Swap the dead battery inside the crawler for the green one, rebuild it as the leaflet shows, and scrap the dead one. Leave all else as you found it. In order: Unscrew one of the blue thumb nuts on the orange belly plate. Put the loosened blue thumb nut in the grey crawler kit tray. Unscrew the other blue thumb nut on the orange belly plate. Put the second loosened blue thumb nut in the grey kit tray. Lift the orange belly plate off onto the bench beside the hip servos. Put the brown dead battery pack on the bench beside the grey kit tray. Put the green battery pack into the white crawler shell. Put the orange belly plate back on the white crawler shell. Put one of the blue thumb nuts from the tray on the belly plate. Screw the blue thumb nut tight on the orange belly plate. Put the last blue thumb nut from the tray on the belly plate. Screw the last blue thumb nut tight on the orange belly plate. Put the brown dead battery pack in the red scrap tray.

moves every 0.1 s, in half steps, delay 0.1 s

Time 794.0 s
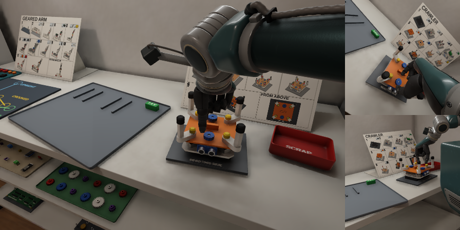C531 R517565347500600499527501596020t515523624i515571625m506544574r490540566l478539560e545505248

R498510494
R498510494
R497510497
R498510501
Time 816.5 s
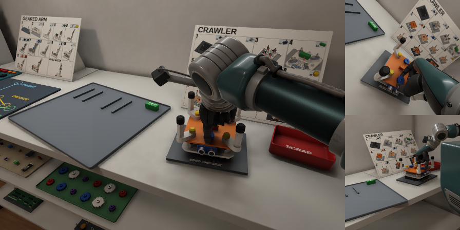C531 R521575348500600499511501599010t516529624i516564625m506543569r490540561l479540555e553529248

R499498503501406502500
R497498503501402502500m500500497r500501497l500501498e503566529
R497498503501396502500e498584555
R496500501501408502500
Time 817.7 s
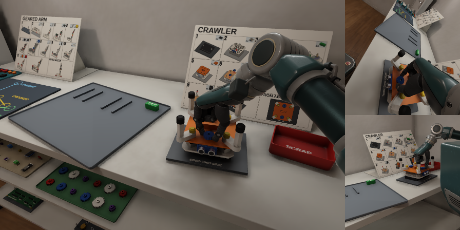C531 R521575349500600500424500565011t516528624i516564625m506544563r490542556l478541551e553544257

R497496499500590500500t500498500
R497494499500600500500t501498500i500502500
R496496500500600500500t501498500
R496498500500602500500
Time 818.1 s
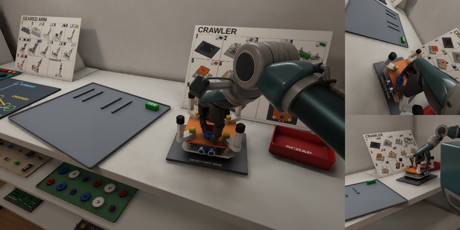C531 R521574348500600499479501598016t517525625i516567626m506544563r490542556l478541551e554538249

R496500500500604500500t500499500i500501500m500499503r500500502l500499502
R497498499502606499500t499499500m500500506r501497503l501497503
R497498499499612498500i499501500m500500506r500498506l501498505
R497500499499622498500t498499500i499501500m500500506r500499504l500500504
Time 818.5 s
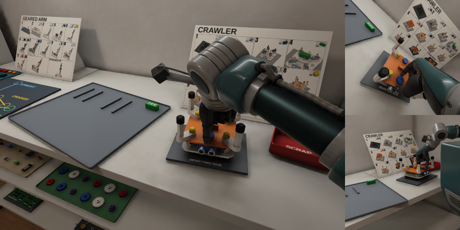C531 R521574348499600500541501591017t517524625i516568626m506544566r490541558l478540553e553534254

R496502501497626499500m500500502r500500503l500500503e459460609
R496504500499622498500t499500500m500500502r500500502e448424596
R497502499499584498500m500500502r500500502l501500502e459430559
R499498496r500500502
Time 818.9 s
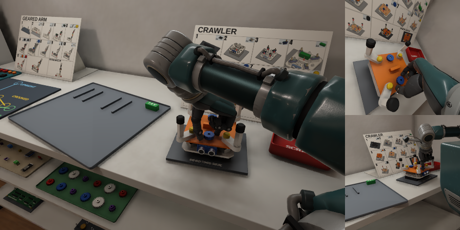C531 R521575348499600500595501530018t515524625i515570626m506544570r490540563l478539557e546525273

Rm500500502r500500502
Rm500500502r500500502l500500501
Rt500503500i500497500m500500502
R496500501t500506500i500494500
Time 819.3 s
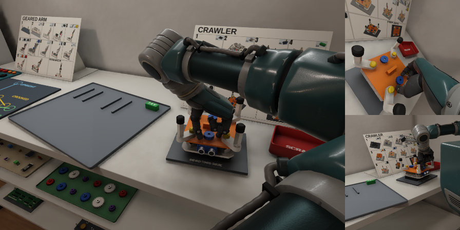C531 R521574348500600500599500514018t515524625i515570626m506543573r490540565l479539559e543521276

Re496488500
R497502499499496498500t500505500i500495500e496480495
R497500499499492498500t500505499i500496499e497480493
R497500499498486501500t501510497i502490497m500500497r500500497l501500498e502490488
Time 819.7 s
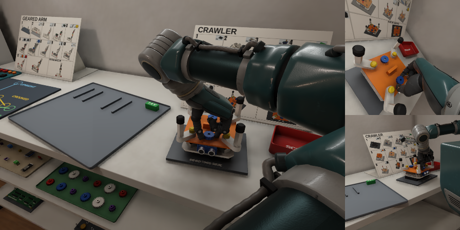C531 R521574348500600500599500515012t515527625i515565626m506543574r490540566l478539559e543518276

R498500501498476501500t501516495i503484494
R498500501500442500500t501515495m500500497r500500497l501500497
R496500501501404502500t500512497i501489497m500500497r500500497l501500497
R496500501501382502500t501507498i501493498m500500497r500500497
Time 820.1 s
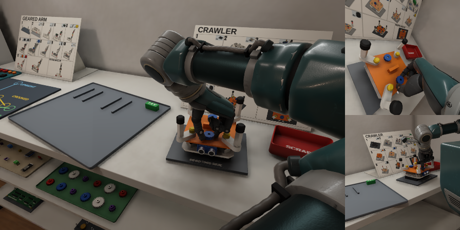C531 R521575348500600499593500536010t515529624i516564625m507543571r490540563l479539557e544518271

R496500501500378500500t501508498i501491498m500500497r500500497l500500498
R496500501502386499500t501510497i502489497m500500497r500500497l500500498
R496500501503396501500t500512497i502487496m500500497l500500498
R496500501501402502500t500514497i502485496m500500497r500501498l500501498e512532459
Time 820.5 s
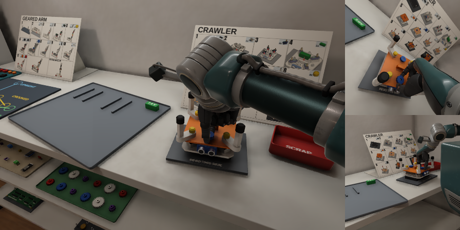C531 R521575348501600498538501593010t516529624i515565625m507544568r490540560l479539554e552526253

R496500501501406502500t501516496i503483495m500500497r500501498l500501498
R496500501500406500500
R496500501500404500500m500501498r500501499l500501499e504568526
R496500500500396500500l500501499e500588554
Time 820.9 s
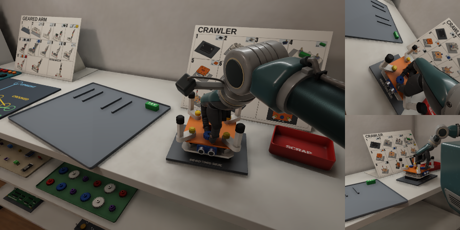C531 R521575348500600499472501596010t515529624i515564625m507544564r490540557l479540552e553532248

R496502500501404502500
R496500500501440502500r499501499l500501499
hold
hold
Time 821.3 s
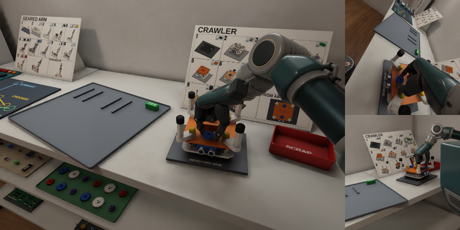C531 R521575349499600500422500563011t515528625i516563625m507545563r490541557l478541551e553544258

R497500499499512498500t501513496i502488496r500501500
R497500499499530498500t501506499i501495499
R499498498499560498500t501500500i500501500r500499500
R499496498499584498500t501499500r500499500
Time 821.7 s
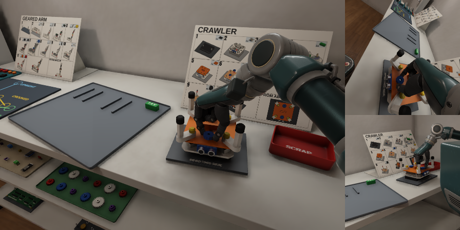C531 R521575349500600499427500569011t515528624i516564625m507545563r490542556l478542551e553544256

R497496499502598499500t501498500i500501500
R496496500502600499500i500501500
R496496500502600499500t500496500i500503500
R497498499500602500500i499504500m500499505r500499502l500500503
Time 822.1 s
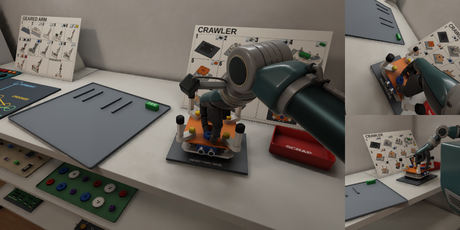C531 R521574348500600499491501600015t515526625i516566626m507545563r490541556l478542551e554537249

R497498499500606500500t500498500m500498507r500499506l500499503
R497500499500612500500m500499509r500499505l501498506
R496500501499620498500l501499503
R496502501497624499500m499501504r500500502l501498504e463466607
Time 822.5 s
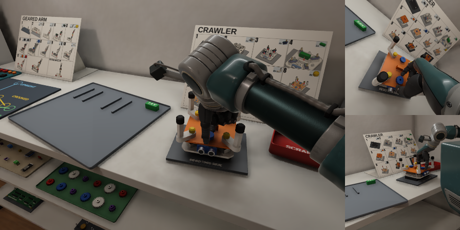C531 R521574348499600500562501578018t515523625i515570626m507543571r490540561l478540555e551532262

R496504500497626499500r500500502l501499503e450432602
R497502497499596496500r500500502e453426572
R499500496499550496500m500500501r500500502l500500502
Rr500500502
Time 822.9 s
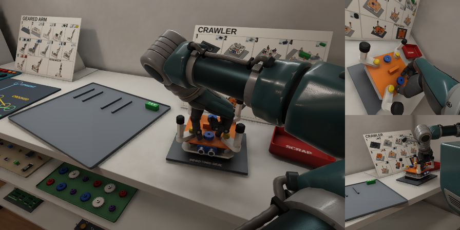C531 R521575348500600500598500520019t515523625i515570626m506543573r490540563l479539558e544523275

Rr500500502
Rt500501500i500498500
Rt500506500i500493500e498494501
R494498500498498501500e497488499
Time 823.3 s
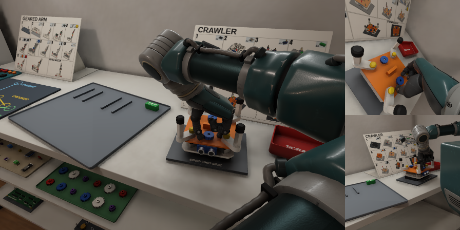C531 R521575348500600500599500513018t515524625i515570626m506543574r490540566l479539560e543521276

R496498500500496500500t500506500i500493500e496482495
R496500501500494500500t500504498i501495498e497480493
R498500501500488500500t501510497i502490497m500500497r500501498l500500498
R498500501500482500500t501515495i502486495r500500497l501500497
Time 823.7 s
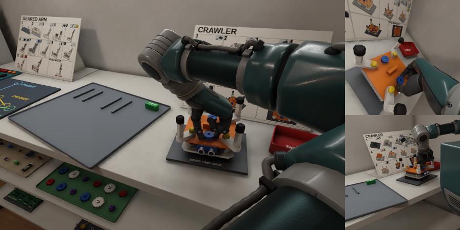C531 R521575348500600500599500516012t515527625i515565626m506543574r490540566l479539560e542518276

R498498501500452500500m500500497
R496500501500412500500t501516496i502485495m500500497r500500497l501501497
R496500500501386502500m500500497r500500497
R496500500501380502500m500500497l500500498
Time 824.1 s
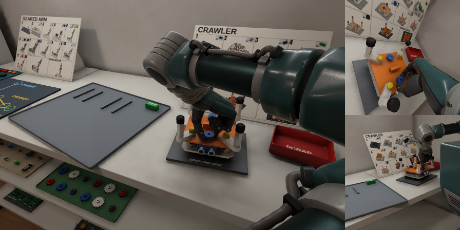C531 R521575348500600499582500557010t515529624i515564625m506544570r490540562l479540556e548521263

R496500501500384500500m500500497r500500497l500500498
R496500501500392500500
R496500501501400502500t500514496m500500497r500501497l500501498e513532452
R496500501501404502500
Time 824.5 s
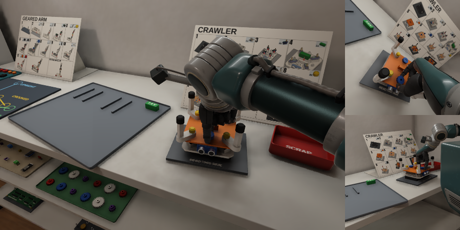C531 R521575348501600498526501597010t516529624i515564625m506544567r490540559l479540554e552527251

R496500501501406502500m500500497l500501498
R498500501501414502500m500501498r500501498e504546511
R498500501502432499500e503552518
R498498501502452499500e501552523
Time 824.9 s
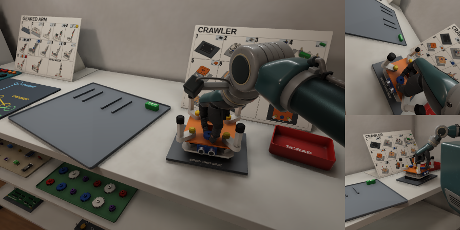C531 R521575349500600499457501590010t515529624i515564625m506544563r490541557l478541551e554537250

R496498501500460500500t501515496r499502499l500501499e498548529
R496500501500462500500
R497500499500464500500
R497498499499464498500
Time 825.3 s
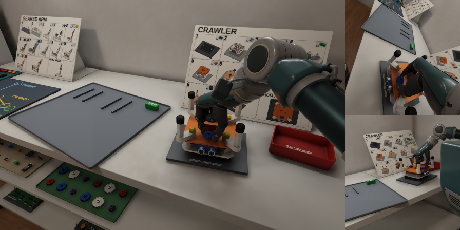C531 R521575349499600500435500576011t516528624i515563625m506545563r490543556l478542551e553543254

R498500501499470498500
R496500501500482500500
hold
hold
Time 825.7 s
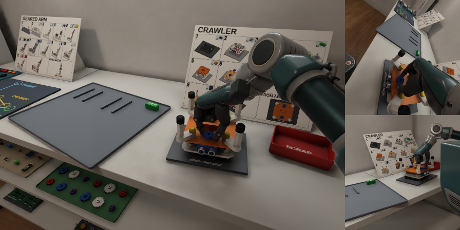C531 R521575349500600500421500562011t516528624i515564625m506545563r490543555l478542550e552544258

R497498499499514498500t499512497i502488497
R497498499499530498500t500505499i501495499
R497496499500560500500t500499500i500501500
R497496499500584500500i500501500
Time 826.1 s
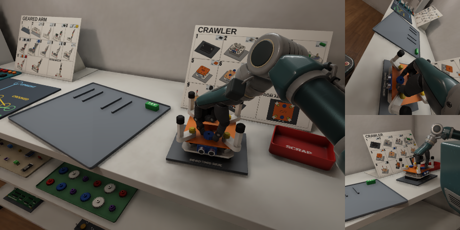C531 R521575349500600499427501569011t515528624i515564625m506545563r490543555l478542550e553544257

R497496499500598500500t501498500i499502500
R497496499500600500500t501498500i500502500
R496496500502600499500t501497500i500503500
R497498499500602500500
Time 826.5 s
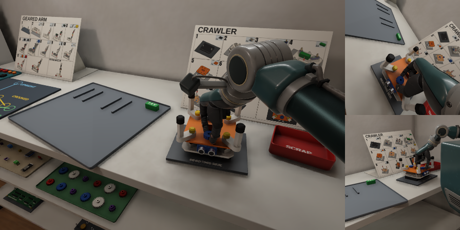C531 R521574348500600499482501598015t516526624i515567626m506545563r490543555l478542550e554539249

R496498500500606500500t500499500m500499504r500498504l500498503
R496498500499612498500t499500500m500500506l500499503
R496500500499620498500t499500500m500500506r500498507l501498506
R497502499499624498500i500501500m500500503r500500504l501499503e465470602
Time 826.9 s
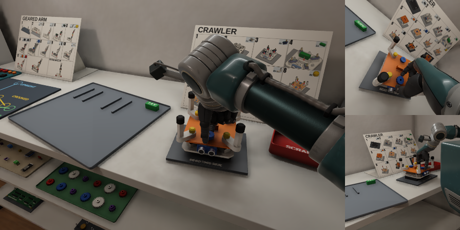C531 R521574348499600499553501585018t516524624i515569626m506544566r490541558l478541553e552534257

R497506499497626499500m500500502r500500503l501498503e450434602
R497502497497596497500m500500502r500500502l501499503e452426575
R497498497499550496500m500500502r500500502
Rm500500502r500500502
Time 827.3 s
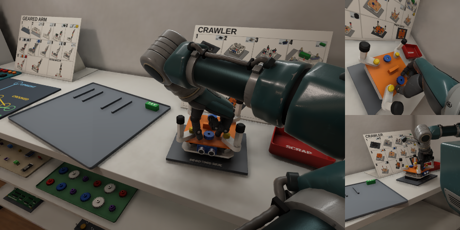C531 R521574348500600500598500520018t515524624i515570626m506544570r490541563l479539557e544523275

R499500498m500500502r500500502l500500501
R498500501498500501500t500501500i500499500m500500503r500499502
Rt500505500i500495500e496492501
R496498501498498501500
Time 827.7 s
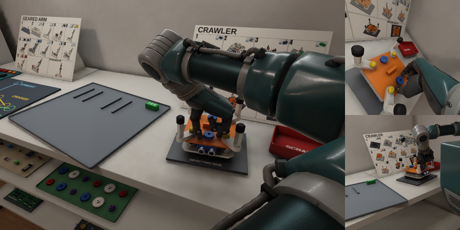C531 R521575348500600500599500513018t516524624i515570626m507544573r490540566l479539559e543521277

R496498500500496500500t500505500i500494500e498482494
R497500499500494500500t500502499i500498499e497480493
R497498499500488500500t500507498i501493498m500500499r500500498l500501499e500484489
R498500501500482500500t501513496i502487496m500500497r500500497l501500497
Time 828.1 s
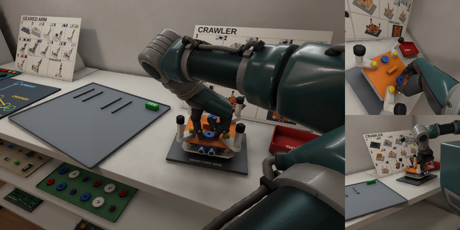C531 R521574348500600499599500516012t515527625i515566626m507544574r490540566l479539559e543518276

R498498501500452500500t501515496i502485496
R498500501500412500500t500515496m500500497r500500497l501501497
R498500501501386502500t500513497i502488497m500500497r500500497l501501497
R498500501501380502500t500511497i502490497m500500497
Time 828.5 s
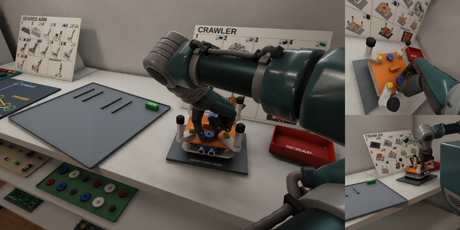C531 R521575348500600499588501548010t516529624i515564625m507544571r490540563l479539556e546519268

R496500501500384500500t500513496i502487496m500500497r500500497l500500498
R496500501502394499500t500515496i502485495m500500497l500500498
R496500501501400502500m500500497r500501497
R496500501501404502500m500500497l500501498
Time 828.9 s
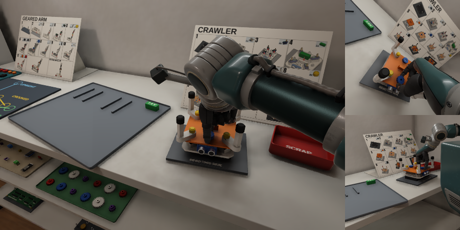C531 R521575348501600498526501597010t516529624i515564625m507544567r490540560l479540553e552527251

R498500501501406502500m500500497r500501498
R498498501501406502500e503552518
R496500501501398502500e500582548
R496500501501398502500m500501499r500501499l500501499
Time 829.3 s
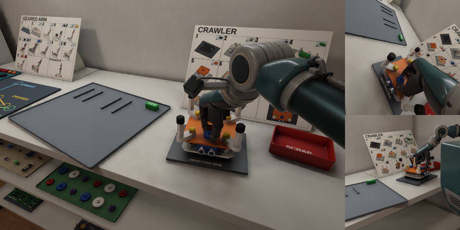C531 R521575348500600499461501592010t516529624i515564625m507544564r490541557l479541551e554535250

R498500501501428502500
R498498501500468500500
R497498499i502486496r499501499
Rt499513496i502488496
